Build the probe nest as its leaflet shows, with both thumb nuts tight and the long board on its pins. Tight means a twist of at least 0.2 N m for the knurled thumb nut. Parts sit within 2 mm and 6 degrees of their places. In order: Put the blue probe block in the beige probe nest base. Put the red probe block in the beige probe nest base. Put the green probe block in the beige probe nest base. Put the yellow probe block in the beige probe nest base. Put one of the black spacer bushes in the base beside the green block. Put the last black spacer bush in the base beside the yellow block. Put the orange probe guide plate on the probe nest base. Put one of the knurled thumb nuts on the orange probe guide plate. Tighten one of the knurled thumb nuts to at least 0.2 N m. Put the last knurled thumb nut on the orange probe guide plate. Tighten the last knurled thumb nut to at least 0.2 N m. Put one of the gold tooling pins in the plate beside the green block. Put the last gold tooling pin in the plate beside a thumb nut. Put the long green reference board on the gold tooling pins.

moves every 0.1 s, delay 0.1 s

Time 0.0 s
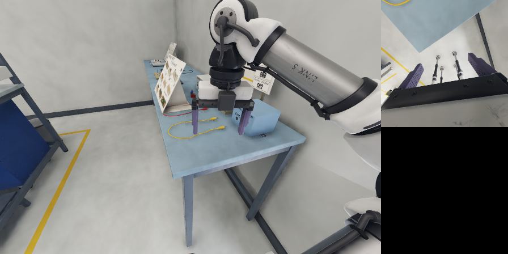C535 R517556323499600500600501498110e575541269

hold
R500499500
R500495500e500495500
R500489500e500489500
R500484500e500484500
R500480500e500481500
R500476500e499478500
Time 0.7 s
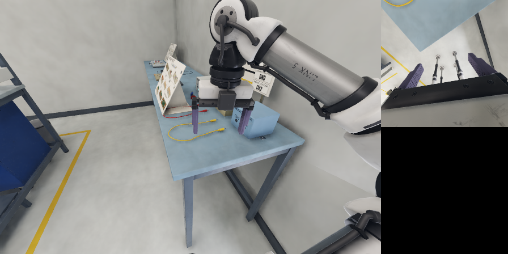C535 R517555323499600500600501498110e575541269

R500475500e499477501
R500476500e499478501
R500480500e500480500
R500481500e500480500
R500480500e500479500
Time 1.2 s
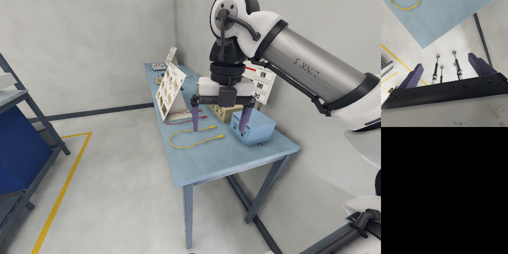C535 R517554323499600500600501498110e574540270

R500479500e500479500
R500480500e500480500
R500481500e500481500
R500482500e500481500
R500480500e500480500
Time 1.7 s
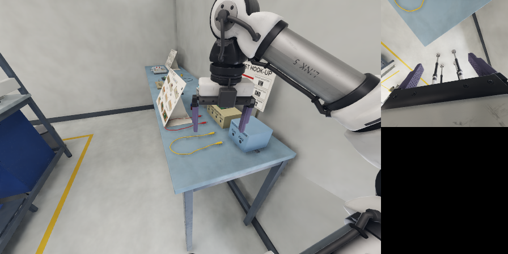C535 R517554323499600500600501498110e574540269

R500480500e500480500
R500480500e500480500
R500480500e500480500
R500480500e500480500
R500481500e500480500
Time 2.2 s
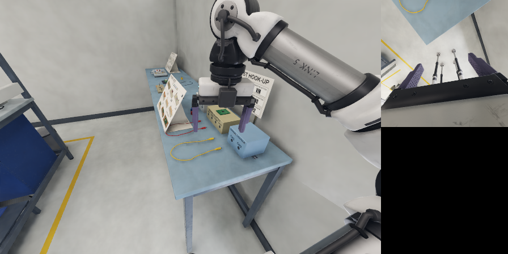C535 R517554323499600500600501498110e574540269

R500481500e500480500
R500480500e500480500
R500480500e500480500
R500481500e500480500
R500484500e501482500
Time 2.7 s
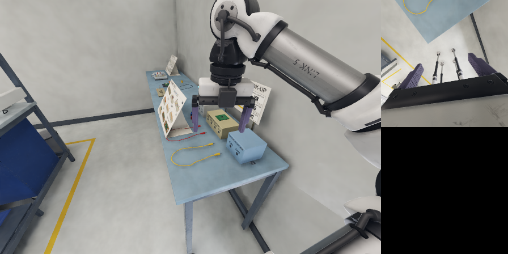C535 R517554323499600500600501498110e574540269

R500488500e502485500
R500493500e501491500
hold
hold
hold
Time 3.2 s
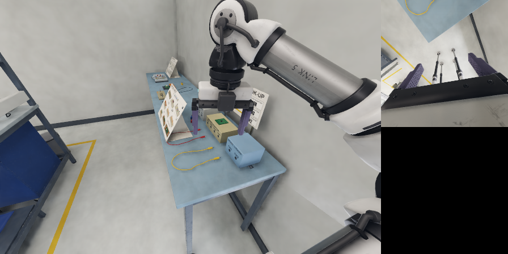C535 R517556323499600500600501498110e575541269

hold
hold
B501502499
B502504497
B502506494
B503508493
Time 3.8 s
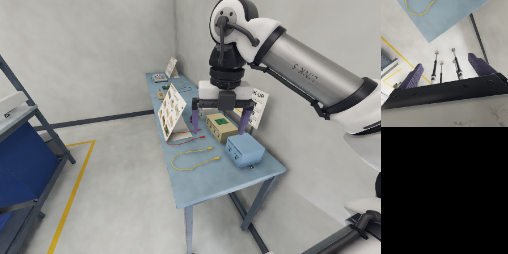C535 R517555323499600500600501498110e575541269

B504511491
B505513490
B505515488
B506517486
B507519484
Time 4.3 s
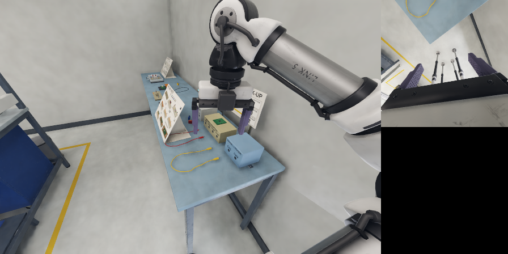C535 R517555323499600500600501498110e575541269

B508521483
B509522481
B510524479
B511526478
B511529477
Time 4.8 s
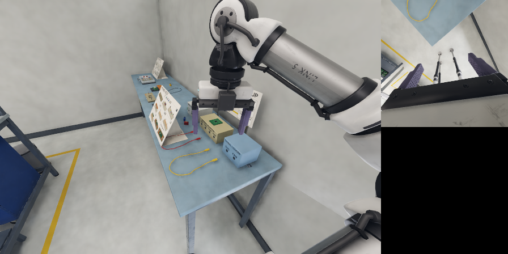C535 R517555323499600500600501498110e576541269

B511530475
B512532474
B513533473
B514534471
B515536470
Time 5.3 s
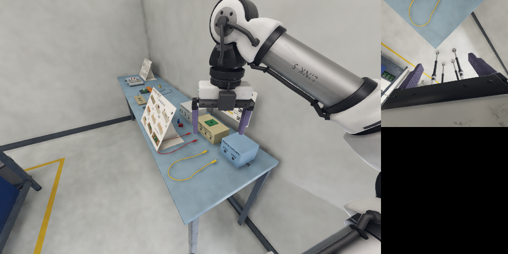C535 R517555323499600500600501498110e576541269

B515537469
B515539468
B516540467
B517541466
B517541465
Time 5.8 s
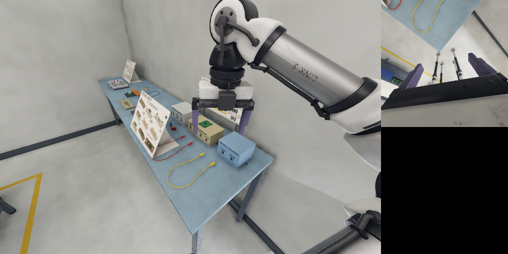C535 R517555323499600500600501498110e576541270

B517542464
B517543464
B518544463
B518545463
B518545462
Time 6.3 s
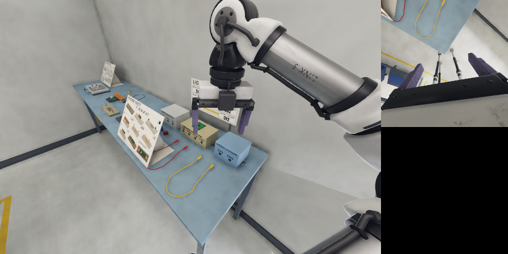C535 R517555323499600500600501498110e576541270

B519546462
B519546462
B519546462
B519546461
B519546461
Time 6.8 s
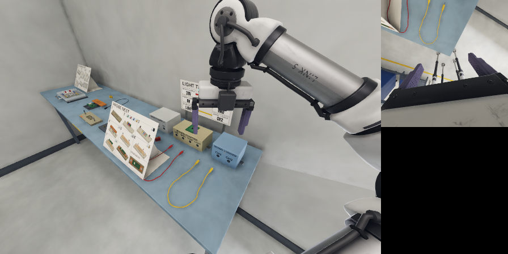C535 R517555323499600500600501498110e576541269

B518546461
B518545462
B518545462
B519545463
B518545463
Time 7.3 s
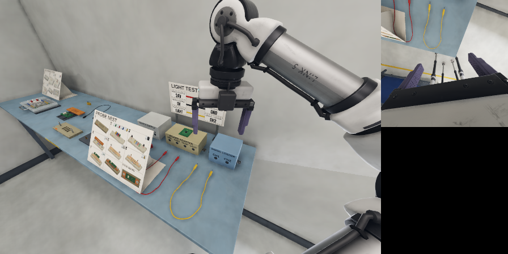C535 R517555323499600500600501498110e576541270

B518544463
B517543464
B517542465
B517541466
B517540466
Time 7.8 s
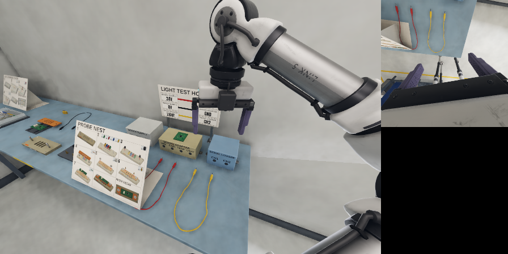C535 R517555323499600500600501498110e576541269

B516539467
B515538468
B514537469
B514536471
R500500500 B513534472
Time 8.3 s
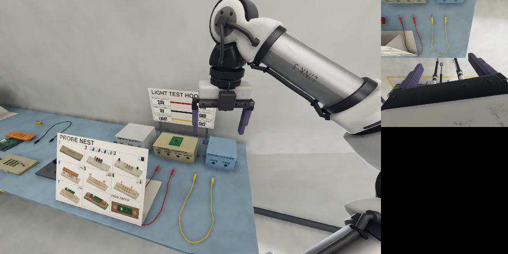C535 R517555323499600500600501498110e576541269

B513532473
B512531474
B512529476
B511527477
B510526478
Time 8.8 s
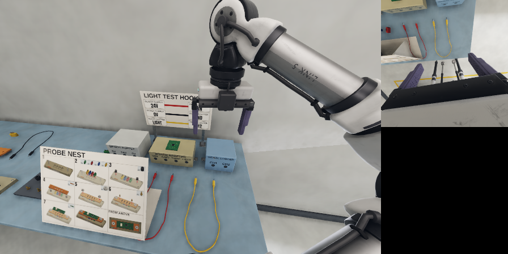C535 R517555323499600500600501498110e576541269

B509524480
B508522482
B508520484
B507518485
B506516487
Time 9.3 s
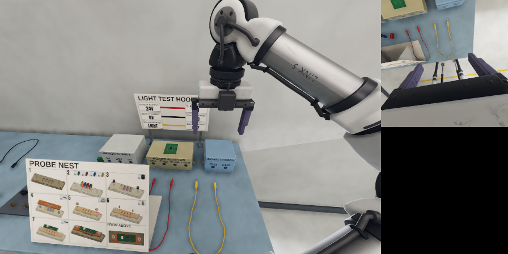C535 R517555323499600500600501498110e576541269

B505514488
B504512490
B504510492
B503508494
B502505496
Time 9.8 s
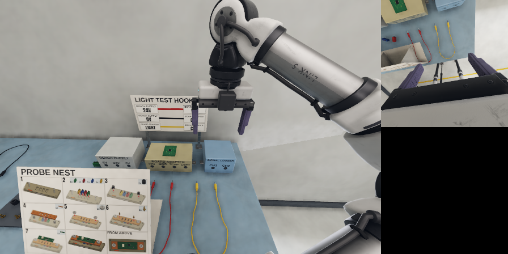C535 R517555323499600500600501498110e575541269

B501503497
hold
hold
hold
R493505503500501500460
R484511506500503499460
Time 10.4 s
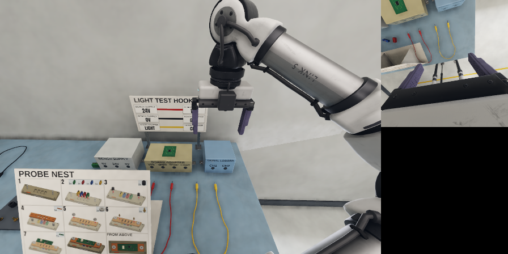C535 R517555323499600500600501498110e575541269

R471519510500505499460
R461525514500506500500e487490520
R454530517500507500500
R451533518501508501460e481502539
R449534518501509501468e479512549
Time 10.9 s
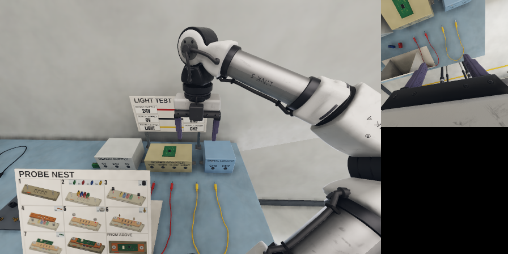C535 R501566330501600499599499489082e569537279

R449534519500509501500e475516552
R449533519501508501500e471515549
R448533519501508501500e467518548
R448533519501509501500e463513542
R448534519501509501500e461511537
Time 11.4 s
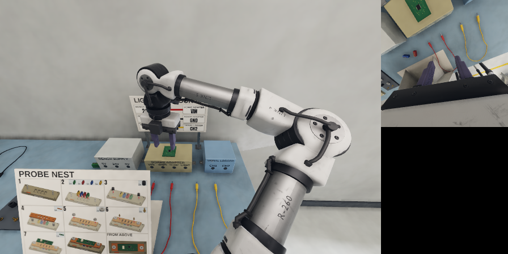C535 R473585340500600500596500473050e554544305

R448534519501508501500e459522539
R448533519501508501500e456525537
R448534519500509500500e454516529
R449534519501509500500e453513524
R449535515501508501500e454514520
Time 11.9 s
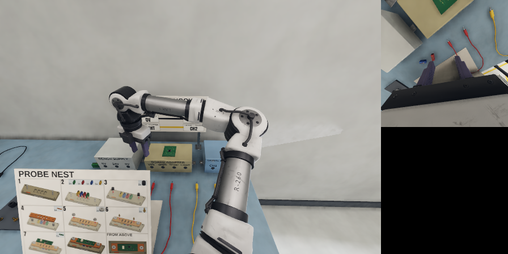C535 R445603350501600499591499458050e531552324

R451537510501506501500e456517517
R455539502501505501500
R459540494
R465539488
R470536485500501501500
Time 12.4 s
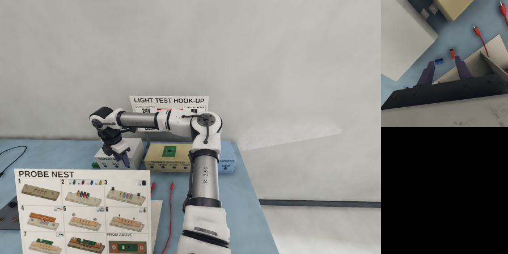C535 R420623353500600500586500448050e508562333

R477529486
R483522489
R489514493
R493509496
R496504498
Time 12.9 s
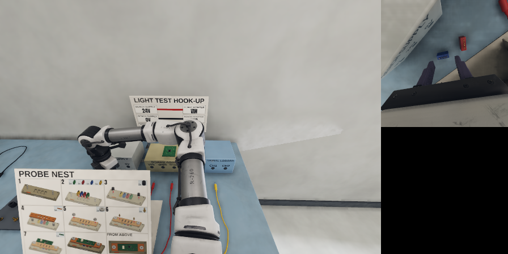C535 R409637346500600500585500447050e498569335

R498502499
hold
R500501500
hold
hold
hold
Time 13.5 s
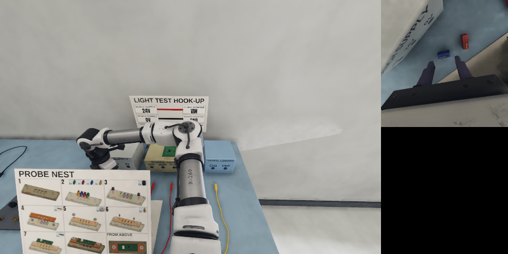C535 R408639346500600500585500447050e497570335

R500500500500500500540
R501500499500500500540
R505503498500499500540
R510508498500499500540
R513512497500499500540
R513514498500499500500
R508516498
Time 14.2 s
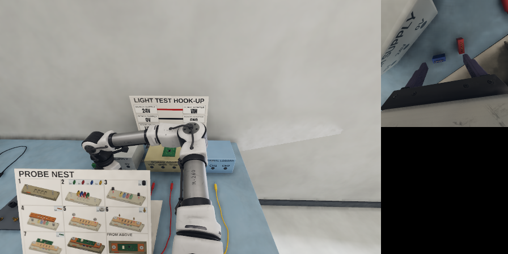C535 R412642345500600500586500449090e501570335

R503517499500499500500
R500514500
R500509500
hold
R500501500
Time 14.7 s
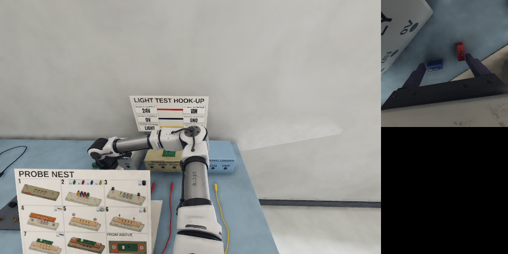C535 R413649344500600500586500450098e502574336

R500500500500500500460
R500500500500500500460
R500500500500500500460
hold
R500500500500500500460
R500500500500500500460
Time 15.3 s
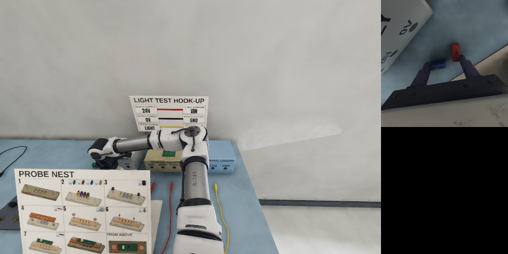C535 R413649345500600500586500450062e502574336

R500500500500500500473
hold
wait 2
R500499500
R500493500500500500490
R500487500
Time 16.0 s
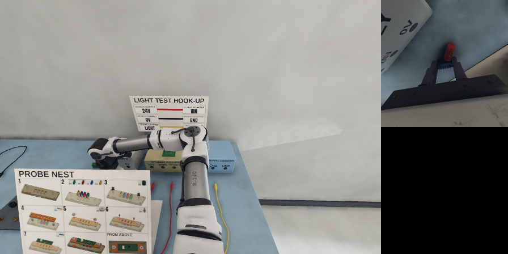C535 R413649344500600500586500450035e502574336

R500479500
R500474500
R500474500
R500479500
R499485500
